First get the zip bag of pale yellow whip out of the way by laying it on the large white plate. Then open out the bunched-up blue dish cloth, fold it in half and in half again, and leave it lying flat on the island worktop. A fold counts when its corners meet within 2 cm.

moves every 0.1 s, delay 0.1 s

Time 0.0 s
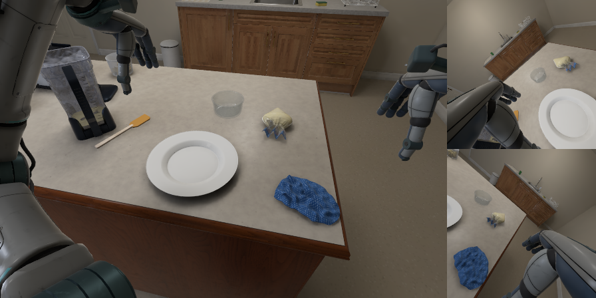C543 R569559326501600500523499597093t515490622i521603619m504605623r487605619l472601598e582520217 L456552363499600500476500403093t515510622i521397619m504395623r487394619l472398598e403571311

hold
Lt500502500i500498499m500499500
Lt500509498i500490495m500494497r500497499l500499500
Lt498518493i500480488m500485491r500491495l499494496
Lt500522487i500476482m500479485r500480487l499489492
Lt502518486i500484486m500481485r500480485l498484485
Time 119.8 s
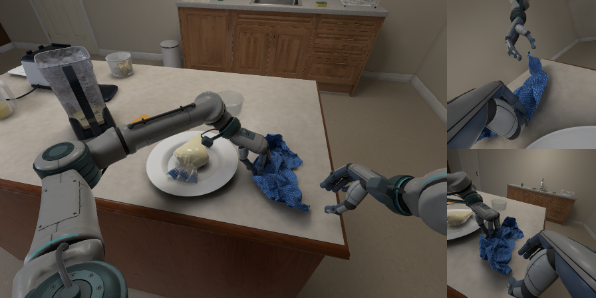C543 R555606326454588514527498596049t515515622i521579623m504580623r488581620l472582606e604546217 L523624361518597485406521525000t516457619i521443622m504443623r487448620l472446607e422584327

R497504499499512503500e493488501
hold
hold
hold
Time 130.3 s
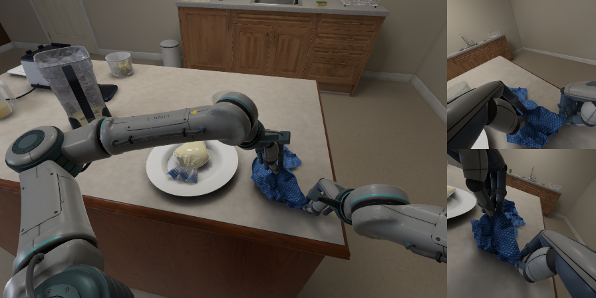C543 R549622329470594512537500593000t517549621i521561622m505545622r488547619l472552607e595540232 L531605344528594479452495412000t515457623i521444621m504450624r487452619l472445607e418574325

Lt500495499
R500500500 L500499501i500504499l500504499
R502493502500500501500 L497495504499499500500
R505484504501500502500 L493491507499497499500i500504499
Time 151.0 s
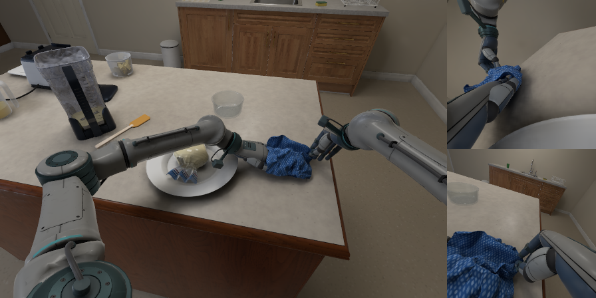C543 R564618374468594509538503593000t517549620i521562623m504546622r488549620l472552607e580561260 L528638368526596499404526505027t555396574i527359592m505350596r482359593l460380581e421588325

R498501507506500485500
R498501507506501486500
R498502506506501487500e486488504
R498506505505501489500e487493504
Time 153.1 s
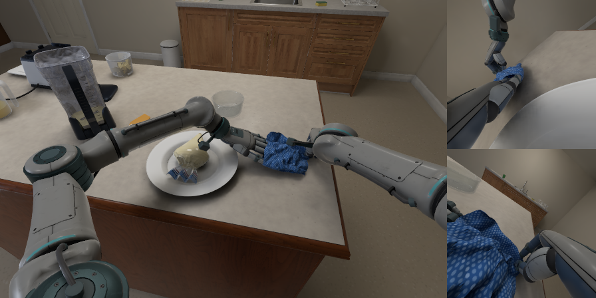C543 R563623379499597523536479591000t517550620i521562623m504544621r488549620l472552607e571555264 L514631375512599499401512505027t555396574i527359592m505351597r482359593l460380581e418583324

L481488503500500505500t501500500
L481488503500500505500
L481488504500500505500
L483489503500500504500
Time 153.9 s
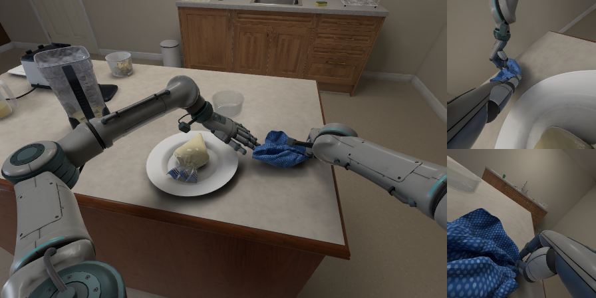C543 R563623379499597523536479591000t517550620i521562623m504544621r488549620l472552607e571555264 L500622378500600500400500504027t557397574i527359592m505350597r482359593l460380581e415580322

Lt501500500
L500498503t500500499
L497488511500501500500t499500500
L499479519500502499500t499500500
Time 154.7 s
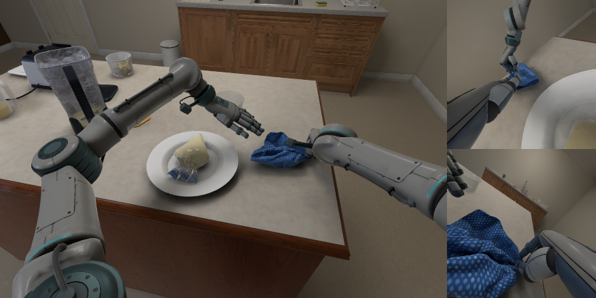C543 R563624378499597523536479591000t517550620i521562623m504543621r488549620l472552607e570555264 L506614390508600500401508515027t556396574i527359592m505350597r482359593l460380581e430583331

L535496524502512492500
L532497523502510493500
L526498520502508494500
L519499514501506496500
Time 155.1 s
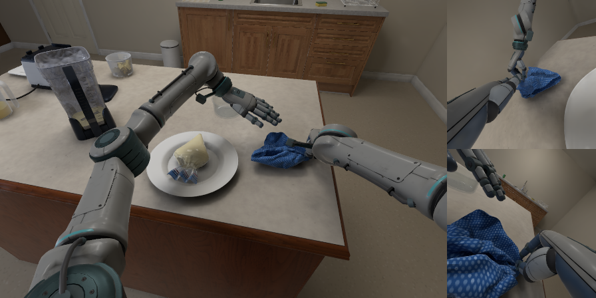C543 R563624378499597523536479591000t517550620i521562623m504543621r488549620l472552607e570555264 L521612400520598500407519532027t556396574i527359592m505350597r482359593l460380581e454581336

L510500507501503498500
hold
hold
hold
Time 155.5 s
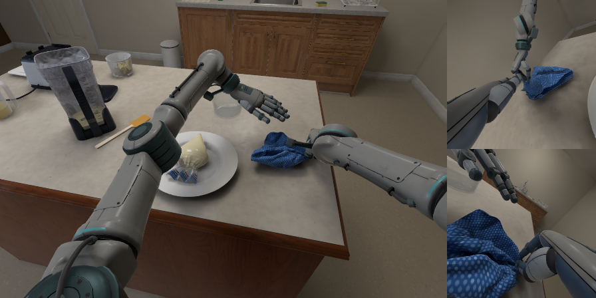C543 R563624379499597523536479591000t517550620i521562623m504543621r488549620l472552607e570555264 L525612402523597500409521537027t556396574i527359592m505350597r482359593l460380581e462579336

L500500501
hold
Lt504502502i499502503m500501501
Lt519521513i498511512m500507508r500502503
Lt519549531i496522519m499519516r502507508l502502503
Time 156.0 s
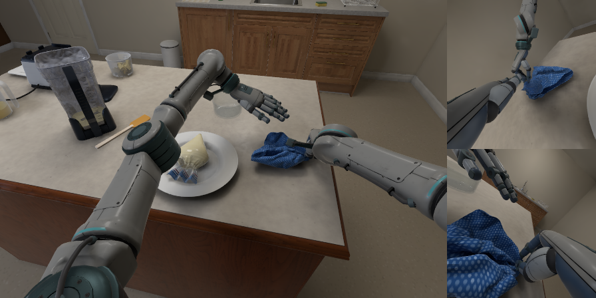C543 R563624378499597523536479591000t517550620i521562623m504543621r488549620l472552607e570555264 L525611402523597501409521536028t559398575i527361593m505351597r482359593l460380581e462579336

Lt496575543i495530522m499531521r504523520l506509510
Lt453587536i497521513m499533517r504526520l510516516
Lt442568518i498515508m500525510r503526516l509517514
Lt459538503i499508503m500514504l506510508
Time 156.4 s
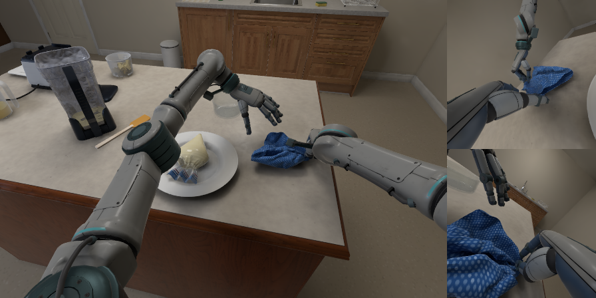C543 R563624378499597523536479591000t517550620i521562623m504543621r488549620l472552607e570555264 L525611402523597501409521536082t547484624i522390616m504385620r486383614l468392594e462579336

Lt483517497r501508504
Lt493507497i500502501l501500500
R500501500t500505497i500494499m500503501r499504500l499502501 Lm500501500
R500498500t499490501i500502500m499515503r499516502l498510502 Lt497501499
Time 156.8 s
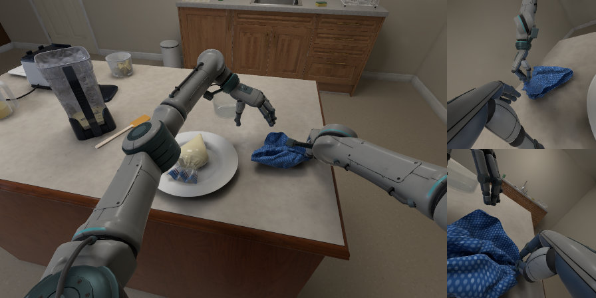C543 R563624378499597523536479591000t517550620i521562623m504543621r488549620l472552607e570555264 L525611402523597501409521536093t517509623i521396619m504394623r488394619l472399598e462579336

R500497500t499475502i500510500m498528504r500519501l499521501
Rt499474502i500513500m499525502r500520500
Rt499479501i500510500m501514499r501512499l501512500
Rt499485500i500506499m502508498r500508499l502508499
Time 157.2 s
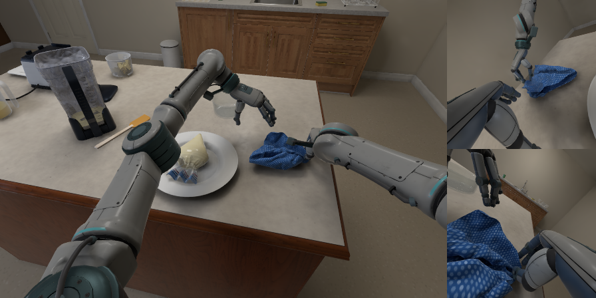C543 R563623378499597523536479591027t516529621i521572624m503570624r487570621l471571608e571555263 L525611402523597501409521536093t515510622i521396619m504395623r488394620l472398598e462579336

R503496500499499502500t499488500i500502499
R506487499499497505500t499490501m500503500
R507476497499496509500t499497501
R504468493498494511500t500503500
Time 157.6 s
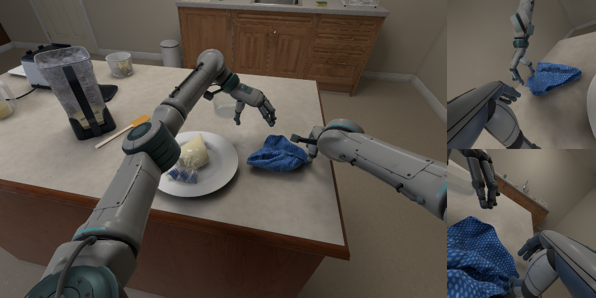C543 R565619378494597521535482592045t515516622i521575623m504575623r487576620l472577607e575554261 L525612402523597500409521536093t515510622i521396619m504395623r488394620l472398598e462579336

R497469487497493511500e523501485
R490474481496493510500e521498484
R485478478496494510500t500502500e518495484
R484480477496494510500
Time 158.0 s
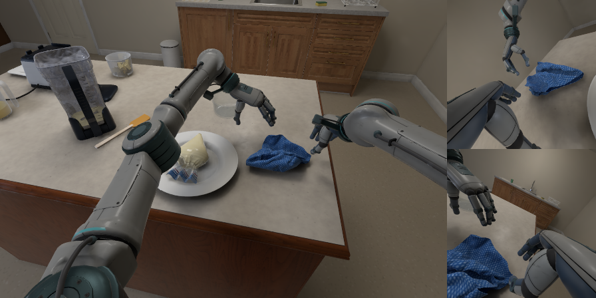C543 R562606371476596516528491596041t515519622i521575623m504575623r487576620l472577607e584553254 L525611402523597500409521536093t515510622i521396619m504395623r488394620l472398598e462579336

R485484479496494509500
R487487483496495507500
R491492489497497505500
R496497495
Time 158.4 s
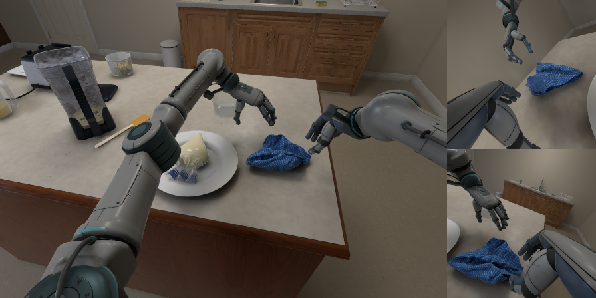C543 R555599363464593509521499598040t515520622i521575623m504575623r487576620l472577607e588551250 L525611402523597501409521536093t515510622i521396619m504395623r488394620l472398598e462579336

hold
hold
L500500500500499500500t500499500i500501500m500502500r500501500l500501500
R498502500500501500500 L501496499497493502500t500488500i500511503m500512500r500512500l500508504
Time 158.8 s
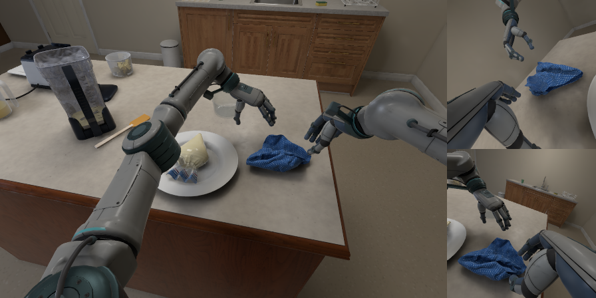C543 R554599362463593508521500598040t515520622i521575623m504575623r487576620l472577607e589551249 L525611402523597501409521536093t515510622i521396619m504395623r488394620l472398598e461579336

R496505500500502500500 L502493498495487503500t500488500m500512500l500508504
R494505499500503501500 L503491497495484503500t500489500m500512500r500510499
R494505499500503501500 L502492497494483502500t500488500i500509502m500512500r500510499l500504502
R495505499500503501500 L503492497494483502500t500489500i500512501m500512500r500511500l500505502
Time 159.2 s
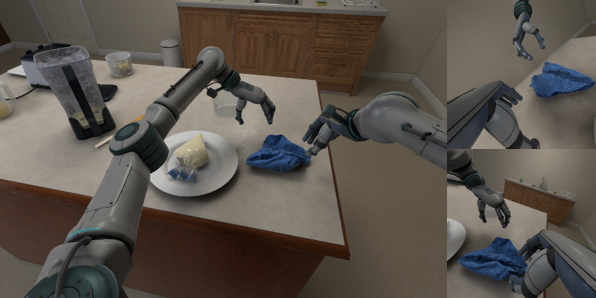C543 R553600362462592509524500597040t515520622i521575623m504575623r487576620l472577607e588550249 L526608401518598498403518516075t515497622i521407622m504409623r488407619l472406602e451579336

R496505499 L503492497494484502500t500491500i500509501m500512500r500512500l500507503
R496504499501502500500e500499500 L503492497494484503500t500494500m500505500r500505500l501508503e487499498
R496505499500503501500e499498500 L502492497494484503500t500495500i500504500m500504500r500505500l501508502
R495505499500503501500e497496501 L503493497495484503500t500496500i500503500r500503500l500504501
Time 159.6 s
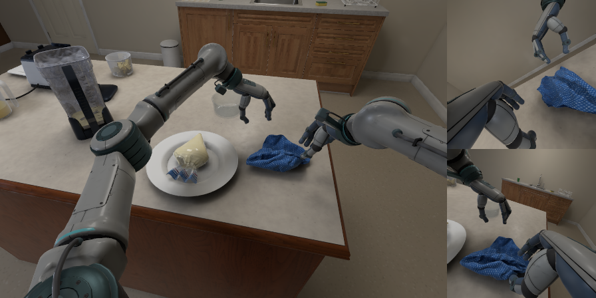C543 R550603361462592511527500596040t515520622i521575623m504575623r487576620l472577607e587549249 L527605399515599492402514490052t515486622i521417623m504421623r488419619l472415606e445578335

R495505500500503501500e497496501 L502492498495483502500t500501500l500503501
R495505500500503500500e497497501 L502493497494483502500t500500499i500503500l500501500
R496506499500502500500e497498501 L502494496494484502500t500502500i500499500l500502501
R496507500 L502497495494484500500t500496499i500501500m500502500
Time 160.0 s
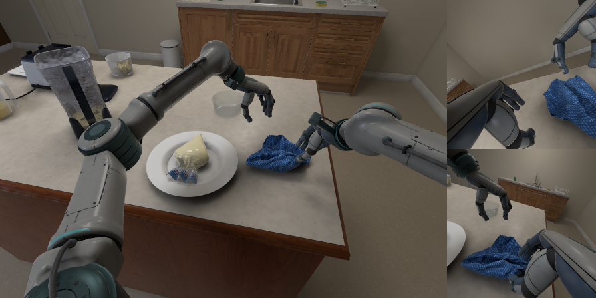C543 R548605361462592513531500595040t515520622i521575623m504575623r487576620l472577607e586548250 L528602398514598488407508464048t515484622i521421623m504422623r488421619l472419607e441576334

R496507501 L502498495493484499500t500498500i500501500m501500500
R496508501 L501499494493484498500t500495500i500502500m500501500
R497508501 L501500494494483498500t500500501m500499500
R497508501 L501501494494484498500t500501500
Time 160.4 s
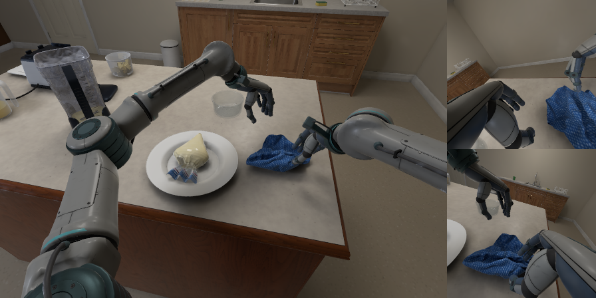C543 R547608362462591513532500595040t515520622i521575623m504575623r487576620l472577607e585548251 L529601395519596482419505441044t515481622i521422623m504423623r488421619l472420607e436574333

R497507501 L502500493494484498500
R497507501 L501500494494483498500
R497508501 L501500494493483498500
R497508501 L501500493493484498500
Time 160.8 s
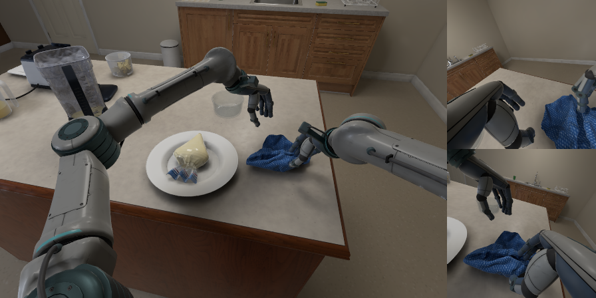C543 R545611362461591513532500595040t515520622i521575623m504575623r487576620l472577607e584549252 L529601392527594479437500422045t515483622i521422623m504423623r488421619l472420607e432573331

R497507501 L501501493494484499500e496501499
R497507501 L501500494494484499500
R496507501 L501500494494485498500
R498505501 L501500496496490498500
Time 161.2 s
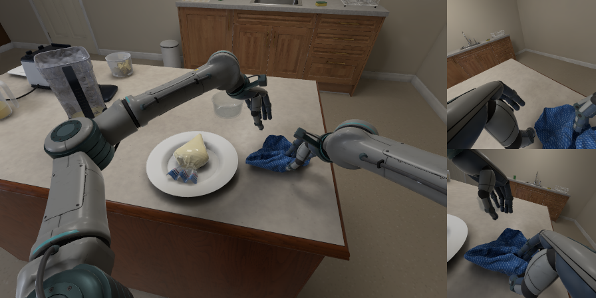C543 R544615362462591513532500595040t515520622i521575623m504575623r487576620l472577607e583549254 L530602390534591477458493410046t515483622i521422623m504423623r488421619l472420607e430573331

hold
hold
hold
Rt500504500i500496500m500495500r500494500l500494501
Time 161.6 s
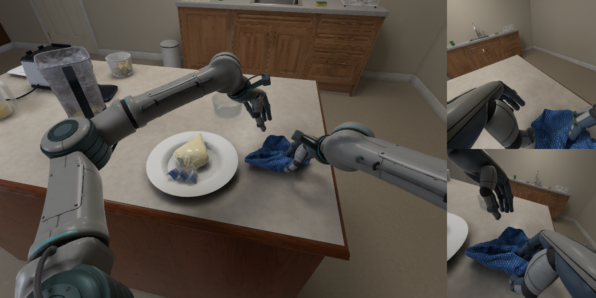C543 R544616363462591513532500595040t515520622i521575623m504575623r487576620l472577607e583550254 L530602389537590477463491407046t515483622i521422623m504423623r488421619l472420607e429573330

hold
Rt500504500i500496500m500495500r500494500l500495500
Rt500504500i500496500m500495500r500494500l500498500
Rm500495500r500494500l500497500
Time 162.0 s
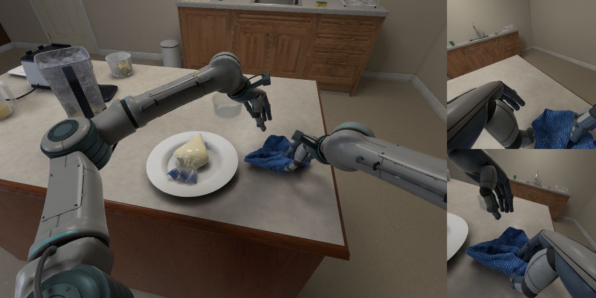C543 R544616363462591513532500595030t515525622i521570623m504569623r487568620l472571608e583550254 L530602389537590477463491407046t515483622i521422623m504423623r488421619l472420607e430573330

Rt500504500i500496500m500495500r500494500l500495500
Rt500504500i500496500m500495500r500494500
Rt500504500i500496500m500495500r500494500l500496500
Rt500504500i500496500m500495500r500494500l500495500
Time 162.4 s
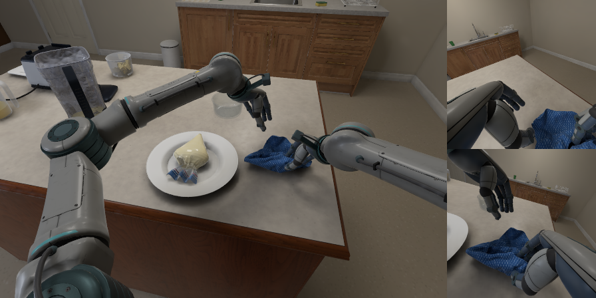C543 R544616363462591513532500595020t515529622i521566623m504562623r487560620l472566608e583550254 L530602389537590477463491407046t515483622i521422623m504423623r488421619l472420607e430573330

Rt500504500i500496500m500495500r500494500l500495500
Rt500504500i500496499m500495500r500494500l500494500
Rt500504500i500495499m500495500r500494500l500494500
Rt500504500m500495500r500494499l500494499
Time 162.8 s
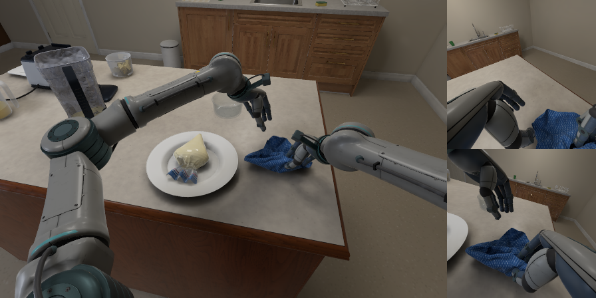C543 R544616363462591513532500595010t515534622i521560622m504556623r487553620l472559608e583550254 L530602389537590477463491407046t515483622i521422623m504423623r488421619l472420607e430573330

Rt500505500i500499500m500495500r500495499l500494499
Rt500505500m500495500
Rt500505500m500495500l500499500
Rt500505500i500496499m500496500l501496499
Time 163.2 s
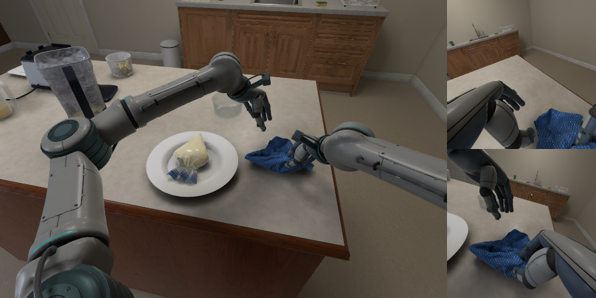C543 R544616363462591513532500595001t515539622i521559622m504550623r487548619l472553607e583550254 L530602389537590477463491407046t515483622i521422623m504423623r488421619l472420607e430573330

Rt500505500
Rt499506499
Rt499506499l500499500
Rt499507499
Rt500502499
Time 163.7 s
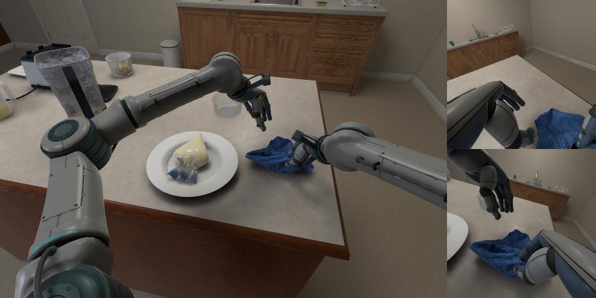C543 R544616363462591513532500595000t515541623i521557621m503550624r487548619l472550606e583550254 L530602389537590477463491407046t515483622i521422623m504423623r488421619l472420607e430573330

Rt500505497i500501500m501496498
Rt501510495i500498499m501494497
Rt501515494i500496499m501493497
hold
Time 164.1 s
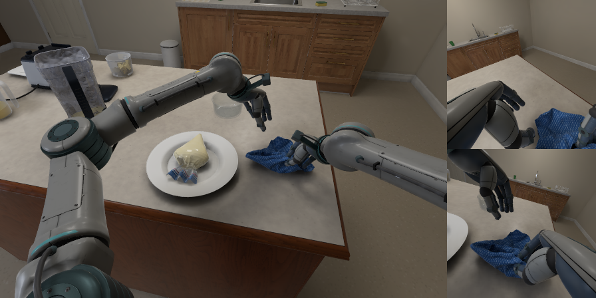C543 R544616363462591513532500595000t516544622i521557621m504550624r487548619l472550606e583550254 L530602389537590477463491407046t515483622i521422623m504423623r488421619l472420607e430573330

hold
hold
hold
L507502500501507502500t500498500i500503500m500501500r500505500l500505501
L513504500502514504500t500493499i500505499m500502499
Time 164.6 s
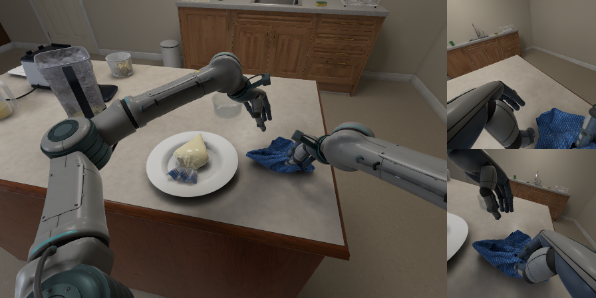C543 R544616363462591513532500595000t517545622i521558622m504550624r487548619l472550606e583550254 L530602389536590477462492408046t515483622i521422623m504423623r488422619l472420607e431573331

L516505500503516504500t500498500i500502500m500501500
L516505500503515504500t500494499i500504500m500502500
L515505500502515504500t500499500i500501500m500503500
L515506500502515504500t500496500i500502500m500501500
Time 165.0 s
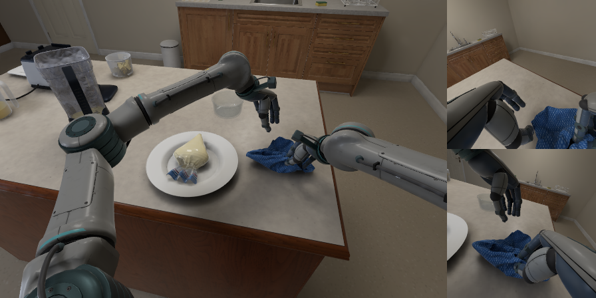C543 R544616363462591513532500595000t517545622i521558622m504550624r487548619l472550606e582550254 L537604389524593473442492419037t515477621i521427623m504425623r488426619l472425608e440573334

L513513497502512503500t500502501i500499500
R500500500 L511521495502508502500t500496500i500503500m500501500
L507523494t500502500i500499500e502511501
L504519494500501500500i500499500
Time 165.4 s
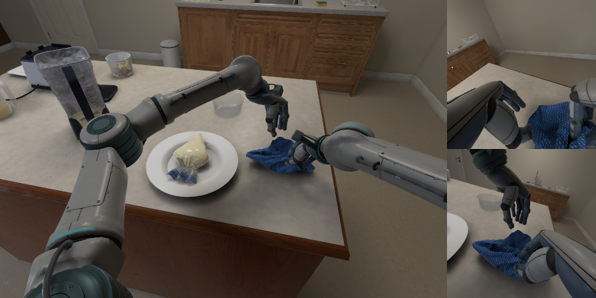C543 R544616363462591513532500595000t517545622i521558622m504550624r487548619l472550606e582550254 L542611387516595472430491429034t515476622i521429623m504426623r488426619l472425608e444575335

L501511497
hold
hold
hold
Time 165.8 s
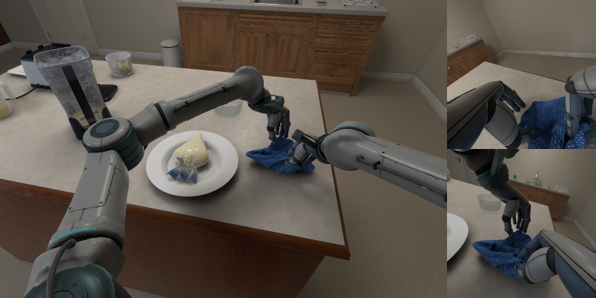C543 R544615363462591513532500595000t517545622i521558622m504550624r487548619l472550606e583549254 L542614386516595472430491430037t515478622i521427623m504427623r488426619l472425608e444576335

Lt500496500i500505500m500504500r500505500l500505500
hold
Lt500496500i500505500m500504500r500505500l500505500
Lt500497500i500505500m500504500r500505500l500506500
Lt500497501i500505500m500504501r500505500l500506500
